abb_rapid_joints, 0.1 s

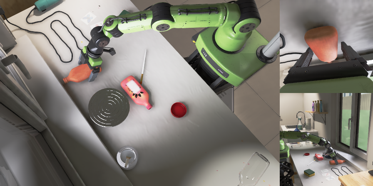R joints 32 82 -6 36 -21 37 -8, 598 -301 774, 42 -4 -91, 11 99 0, 94. Torso joints 180. Camera 770 257 1844, -26 -28 -92, -80 60 5
MoveAbsJ [31.9,82.0,-6.3,35.6,-21.1,37.5,-8.4], vmax, fine, tool0;
g_MoveTo 93.9;
Set_torso [180.0];

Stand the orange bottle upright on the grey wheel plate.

MoveAbsJ [32.0,82.7,-6.0,34.4,-20.9,37.8,-8.5], vmax, fine, tool0;
